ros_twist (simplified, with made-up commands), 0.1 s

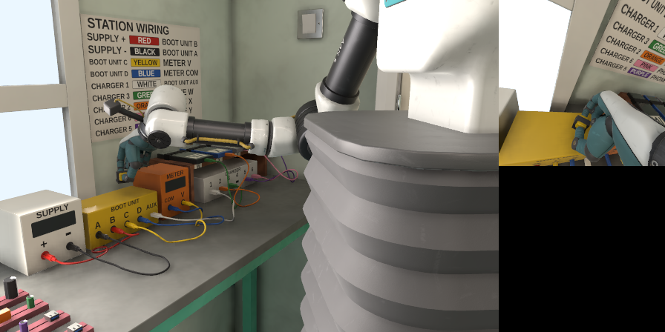R 488 -495 114, 29 4 -95, 46 -88 10, 9, tips 18 30 107, 18 62 108, 6 45 63, -10 43 56, -22 42 51. Base. Camera 245 434 361, -5 -97 -23, -100 5 0

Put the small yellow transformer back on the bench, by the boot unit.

twist: {linear: {x: -0.119, y: 0.048, z: 0.005}, angular: {x: 0.00, y: 0.00, z: -0.19}}
gripper: {position: 0.000}
thumb: {thumb_x: 0.000, thumb_y: 0.000, thumb_z: 0.000}
index: {index_x: 0.000, index_y: 0.000, index_z: 0.000}
middle: {middle_x: 0.000, middle_y: 0.000, middle_z: 0.000}
ring: {ring_x: 0.000, ring_y: 0.000, ring_z: 0.000}
little: {little_x: 0.000, little_y: 0.000, little_z: 0.000}
cmd_vel: {linear: {x: 0.000, y: 0.000}, angular: {z: 0.00}}
